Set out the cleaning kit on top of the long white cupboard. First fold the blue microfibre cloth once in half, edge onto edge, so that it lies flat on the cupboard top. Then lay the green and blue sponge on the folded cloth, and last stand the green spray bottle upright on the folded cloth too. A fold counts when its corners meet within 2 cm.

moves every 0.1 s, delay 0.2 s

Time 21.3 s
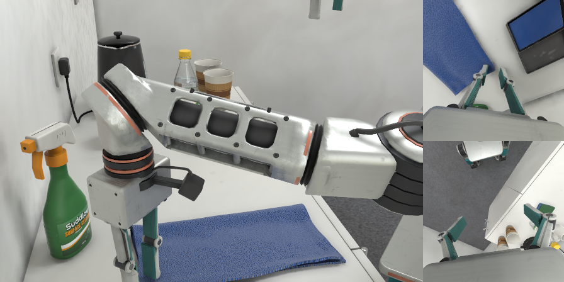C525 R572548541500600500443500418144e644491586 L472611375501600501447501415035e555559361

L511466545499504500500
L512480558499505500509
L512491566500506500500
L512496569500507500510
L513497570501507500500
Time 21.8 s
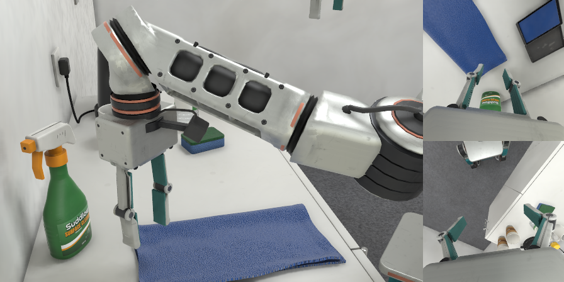C525 R573548542500600500443500418144e644490586 L475597390500600500443500418054e552556364

L513497570501507500509
L512497570501507499500
L511497570501507499510
L511497570500507499500e481498532
L512497570500507500509e481495533
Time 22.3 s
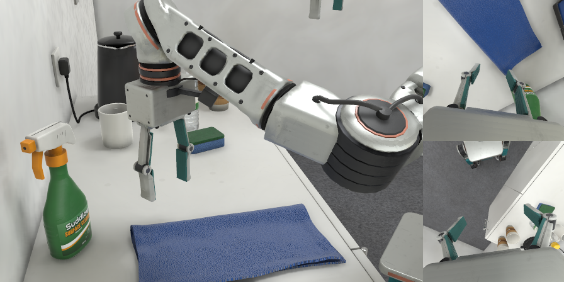C525 R573548542500600500443500418144e644490586 L480596419500600500435500424077e546558372

L512497570500506500500
L512497570501506500510e482494538
L512497570501507500500
L512497569501507500509
L512497569501507500500
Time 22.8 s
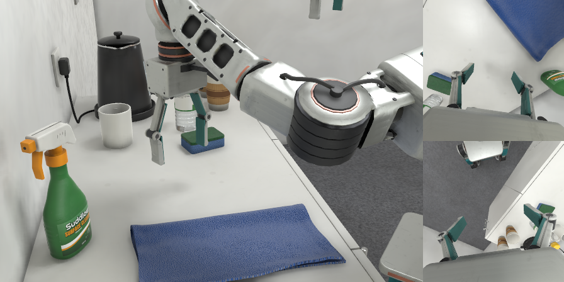C525 R573548542500600500443500418144e644491586 L484594448500600500428500430101e537557387

L512497569501507500510
L512498570501507500500
L512499570500507500500e492493554
L512503568e495496555
L511507565500503501500
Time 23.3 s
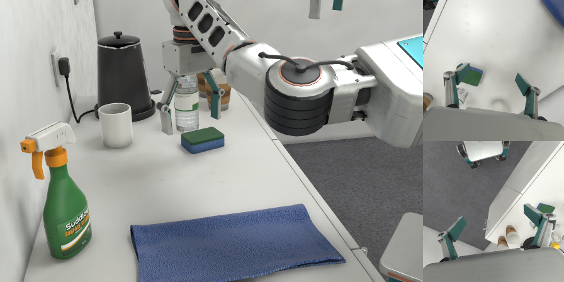C525 R573548542500600500443500418144e644491586 L489593478501600500422501438120e531555407

L509509552
L507509538501501501503
L504505521501500500503
L502503510501500500500
hold
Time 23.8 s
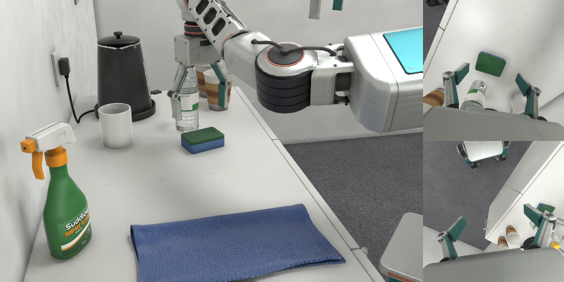C525 R573548542500600500443500418144e644491586 L492596500501600499419500441123e530555428

hold
hold
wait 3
L500506500
L500513500
L500525501
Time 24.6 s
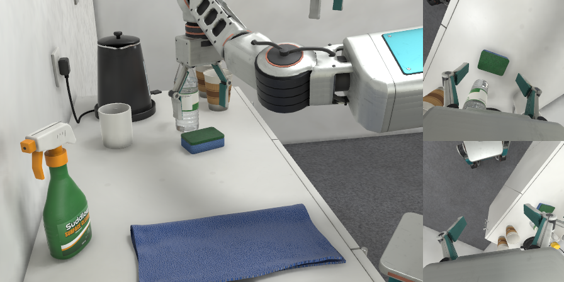C525 R573548542500600500443500418144e644491586 L493597502501600500419501441123e530555430

L500535502500499500500
L500540502
L500538501
L500530500
L500522500500500501460e504517499
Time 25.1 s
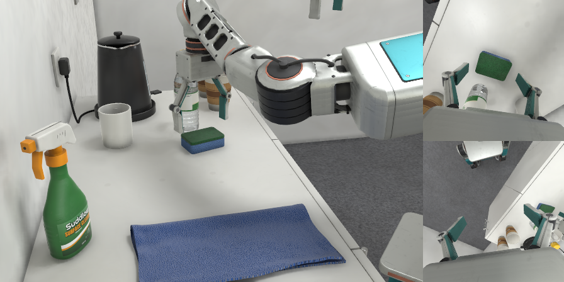C525 R573548542500600500443500418144e644491586 L493607502501600500420501440123e531561430

L500514500500500501460
L500508500500500500460
L500504500500500500474
hold
hold
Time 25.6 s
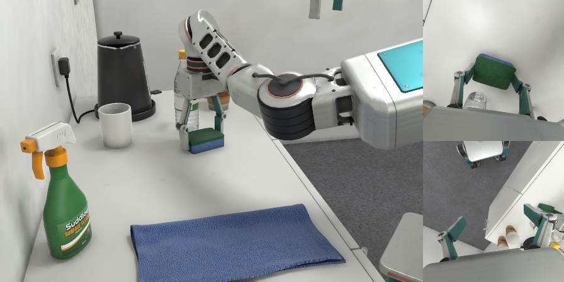C525 R573548542500600500443500418144e644491586 L493616503500600500420500440085e532568430

hold
L500502499500500500497
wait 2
L500497500
L500490499
L500478498
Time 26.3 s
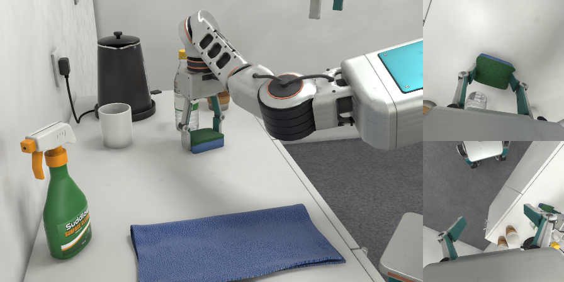C525 R573548542500600500443500418144e644491586 L493616503500600500420500440081e532568430

L501466495
L504460488
L506461482
L506470481
L505479485
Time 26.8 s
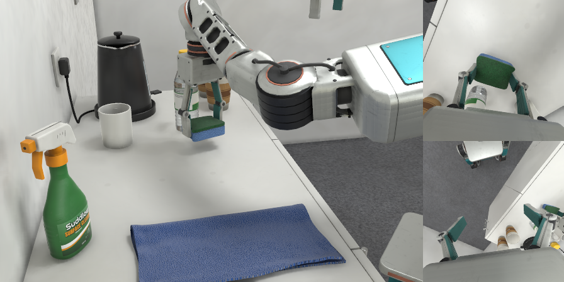C525 R573548542500600500443500418144e644491586 L493605500500600500420500440080e531562428

L503489491
hold
hold
hold
hold
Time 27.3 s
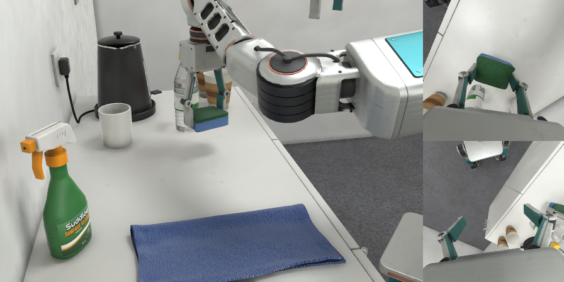C525 R573548542500600500443500418144e644491586 L495598495500600500420500440080e530556422

L503500493
L505500484500502500500
L510500467500503500500
L515501454500504499500e505504452
L519501444500505499500e509504442
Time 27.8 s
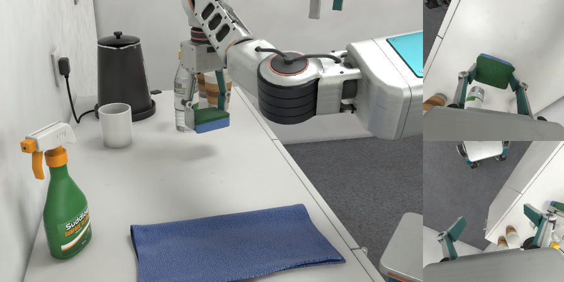C525 R573548542500600500443500418144e644491586 L496598492500600500419500441080e530556420

L520501439500505499500
L520502437500506500500
L521502436499506499500
L521502436499506499500
L521501436499505499500
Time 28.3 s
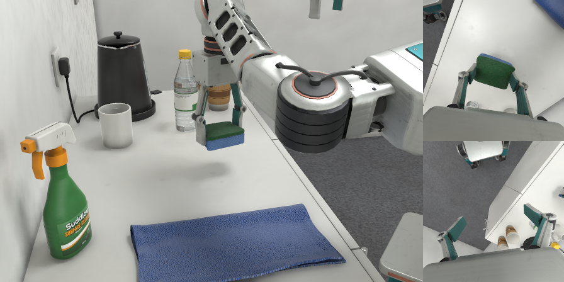C525 R573548542500600500443500418144e644491586 L504598469499600501415500447080e534557396

L522501437499505499500
L521501436500505499500
L521501437500506499500
L520501436500506499500
L521501437499506499500
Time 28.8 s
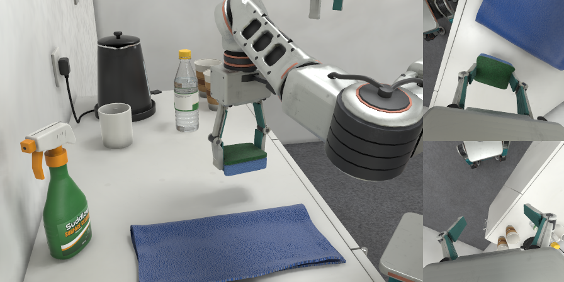C525 R573548542500600500443500418144e644491586 L513599443500600501411500454080e546553370

L521503437499505499500
L520508441499505500500
L518516446500504500500
L513527459500503500500
L508535472
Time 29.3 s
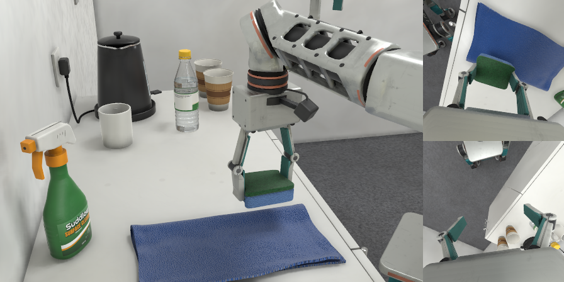C525 R573548542500600500443500418144e644491586 L522601417500600500408500461080e568539349

L505534485
L502527493499500500536
L501516498
L500509500500500500500
hold
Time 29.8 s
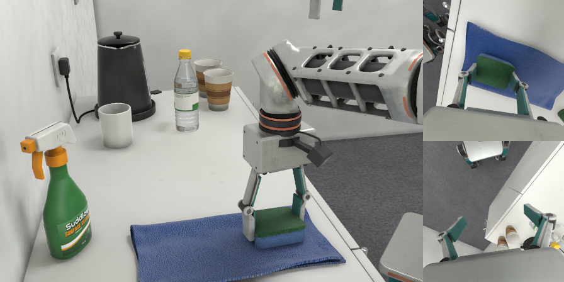C525 R573548541500600500443500418144e644491586 L525613407500600500407500463080e578533343

hold
hold
hold
hold
hold
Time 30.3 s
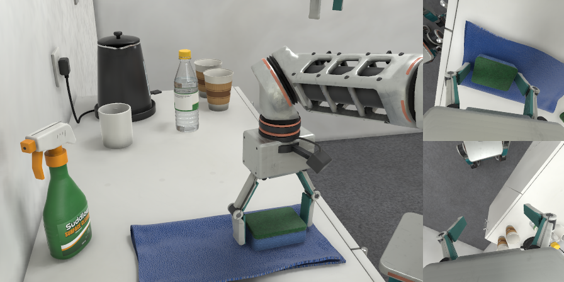C525 R573548542500600500443500418144e644491586 L525615407500600500407500463117e578533343

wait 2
L500492500
L500482500
L495465500
L490455500500499501500
L484460500503494504500
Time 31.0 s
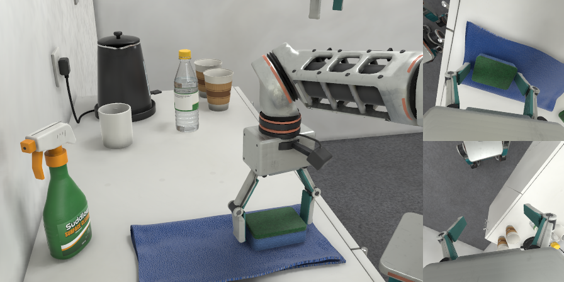C525 R573548542500600500443500418144e644491586 L525612407500600500407500463117e578533343

L480474500505489507500e508497496
L475487499507484511500e512499494
L472494499508482512500
L469498500509481513500
L467500500509481513500
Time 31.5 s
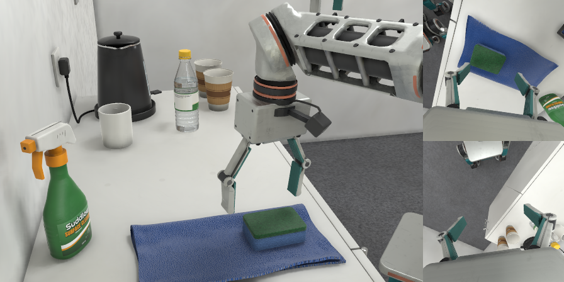C525 R573548542500600500443500418144e644491586 L519599407493600504412496453117e580531342

L465500499509482513500
L465500499509482513500
L465500499509481513500
L465500499509481514500
L465500499509481514500
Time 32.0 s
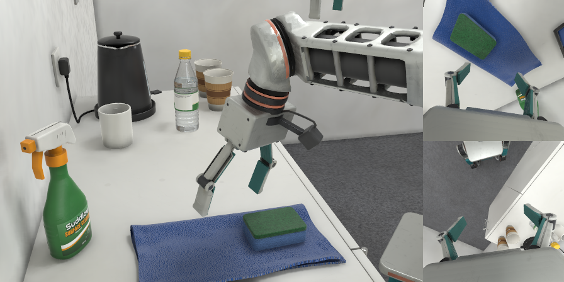C525 R573548542500600500443500418144e644491586 L505598407473596512429488430117e583531341

L465500499509482513500
L466500500509482513500
L466500500508482513500
L466500499508481514500
L466500499508481514500
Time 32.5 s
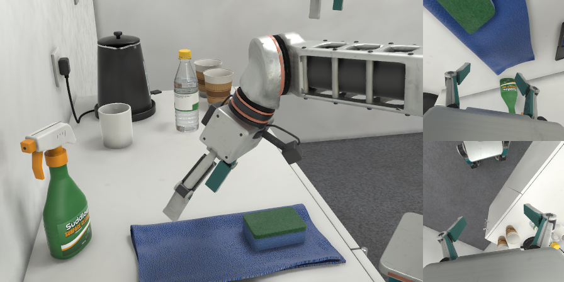C525 R573548542500600500443500418144e644491586 L490599406452587513453487412117e583532341

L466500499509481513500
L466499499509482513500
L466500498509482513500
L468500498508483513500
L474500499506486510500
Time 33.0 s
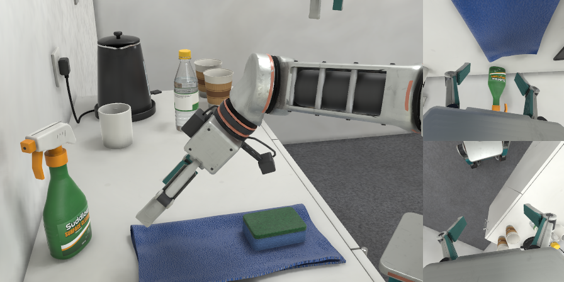C525 R573548542500600500443500418144e644491586 L476599406434575507481492402117e578535343

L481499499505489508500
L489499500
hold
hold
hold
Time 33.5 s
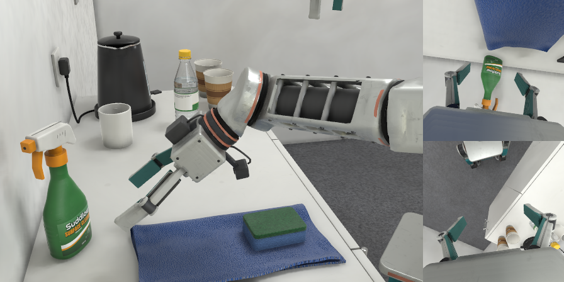C525 R573548542500600500443500418144e644491586 L465598405424565499501500400117e572539346

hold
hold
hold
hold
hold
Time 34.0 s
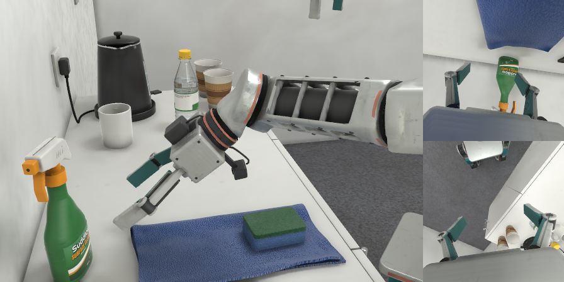C525 R573548542500600500443500418144e644491586 L465598405423564499501500400117e572539346

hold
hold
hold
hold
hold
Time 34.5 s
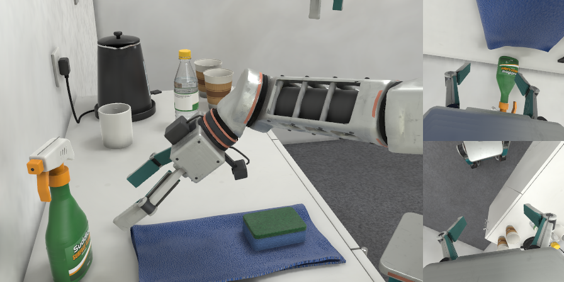C525 R573548542500600500443500418144e644491586 L465598405423564499501500400117e572539346

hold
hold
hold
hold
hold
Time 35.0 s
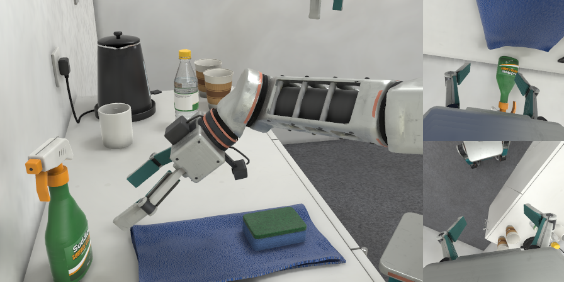C525 R573548542500600500443500418144e644491586 L465598405423564499501500400117e572539346

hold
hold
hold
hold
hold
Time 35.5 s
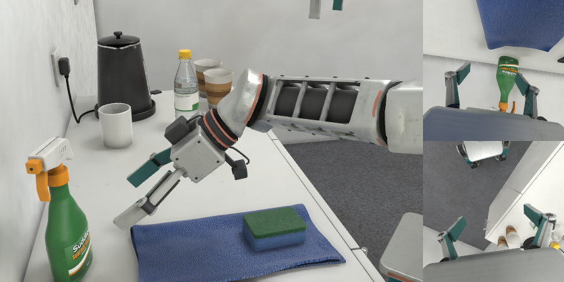C525 R573548542500600500443500418144e644491586 L465598405423564499501500400117e572539346

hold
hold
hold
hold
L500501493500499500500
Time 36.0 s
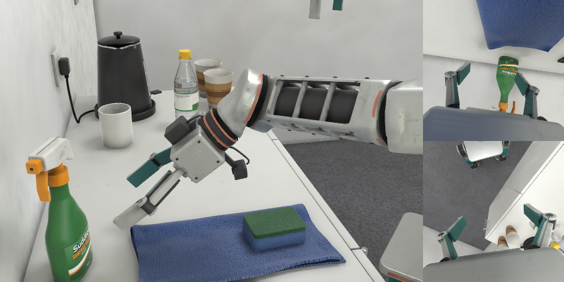C525 R573548542500600500443500418144e644491586 L465598405423564499501500400117e572539346

L500502484500497500503
L498504469500494500500
L494507460500492500500e510498494
L482513464500493500500
L469517476
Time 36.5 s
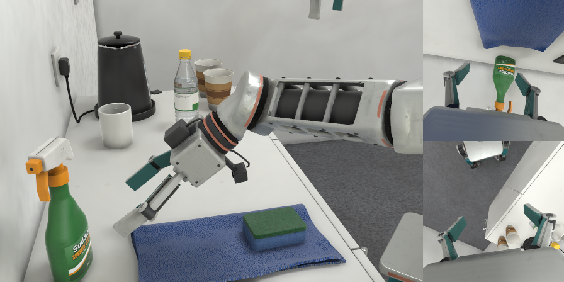C525 R573548542500600500443500418144e644491586 L465599401423564497504500400120e574538345

L462518488
L460516494
L462512496
L463509497
L468506497
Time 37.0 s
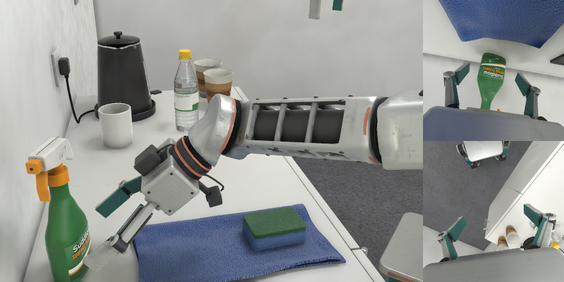C525 R572548542500600500443500418144e644491586 L453605390424565493510500401120e569542347

L475504498500500500460
L485502498499500500460
L493501499500500500460
L497501500500500501460
L499501500500500501460
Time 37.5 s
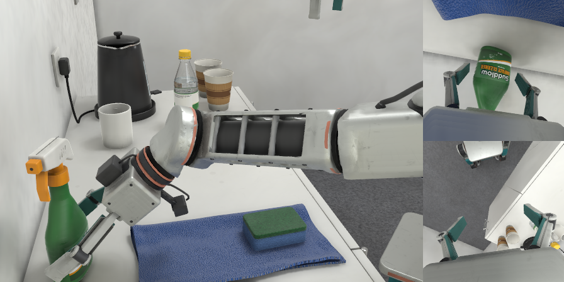C525 R573548542500600500443500418144e644491586 L441608389424565492510500401114e562546353

L500501500500500500490
L500501500500500500490
L500501500500500500490
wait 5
L500493500
L501484500
L508471501
L516462503
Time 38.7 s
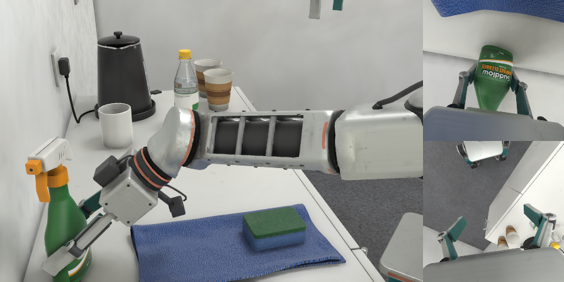C525 R573548542500600500443500418144e644491586 L440608389424564492510500401079e562547353

L522464505
L520473504
L513485503
hold
L503496501
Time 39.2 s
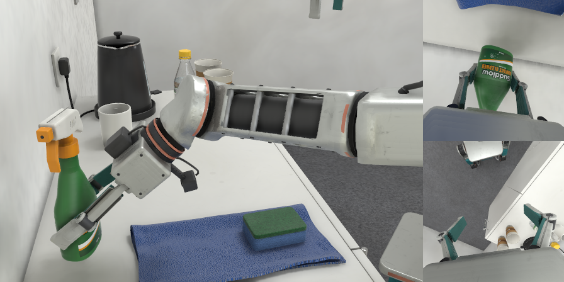C525 R573548541500600500443500418144e644490586 L446596390424564492510500400079e566543350

hold
hold
hold
L507499501
L514499503
L529499506
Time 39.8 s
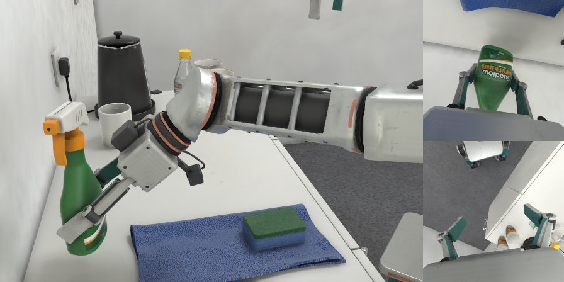C525 R572548541500600500443500418144e644491586 L448595391424564493510500401079e567542349

L542499509
L553500510
L558501511e529488484
L560502512
L559504512
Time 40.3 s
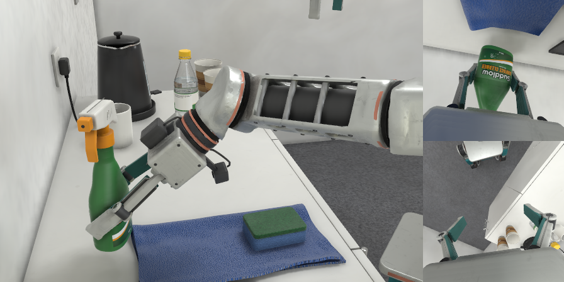C525 R572548542500600500443500418144e644491586 L460595393423564492510500401079e574538345

L551509510
L542515508
L529521506
L519524504
L510521502
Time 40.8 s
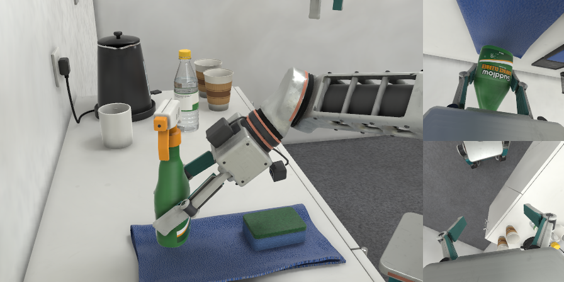C525 R573548542500600500443500418144e644490586 L482598398423564492510500401079e584534340

L505517502500500499534
L502510501
L501506500
hold
hold
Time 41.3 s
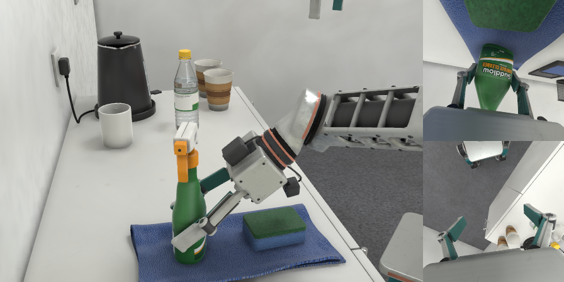C525 R573548542500600500443500418144e644490586 L487606399424564492510500401094e584534340

hold
hold
hold
hold
L506498501500500499500
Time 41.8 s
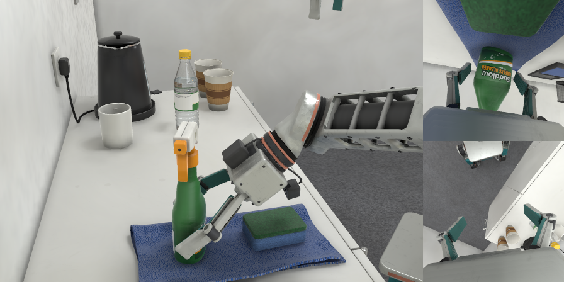C525 R573548542500600500443500418144e644491586 L487607399424565492510500401113e583534340

L513495502500500497500
L524490502500500495500
L533486503501500492500
L538480504501500490500
L540475504501500487500e523488494
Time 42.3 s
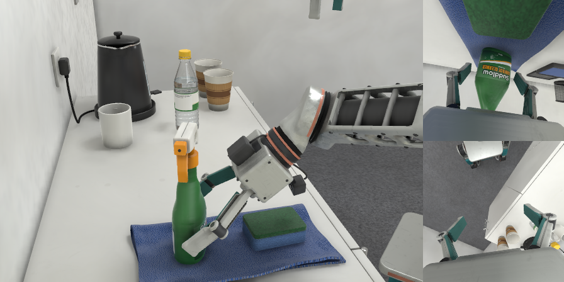C525 R573548542500600500443500418144e644490586 L491605399426567492510500401113e585533340

L542469504501500484500
L543465504502500482500
L542462504502500481500
L540463504502500482500
L532469504501501485500e508488500
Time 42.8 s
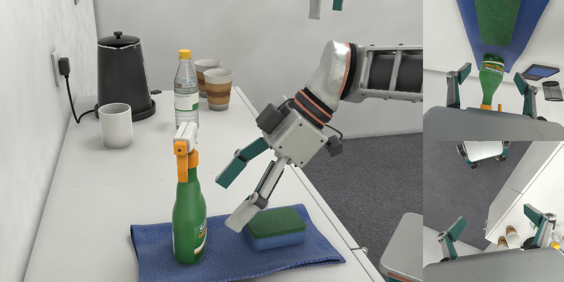C525 R572548542500600500443500418144e644491586 L507595401439579494511500401113e595527337

L523478503501501489500e505493500
L513488502
hold
hold
hold
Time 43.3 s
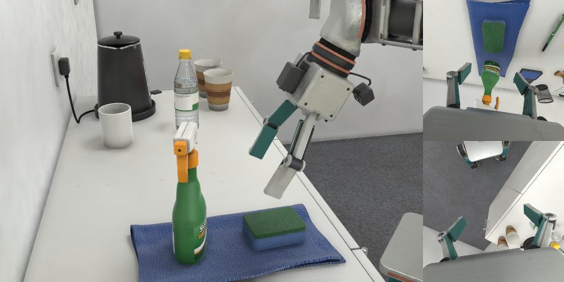C525 R573548542500600500443500418144e644491586 L520583402455589496510500400113e599522337

hold
hold
hold
hold
hold
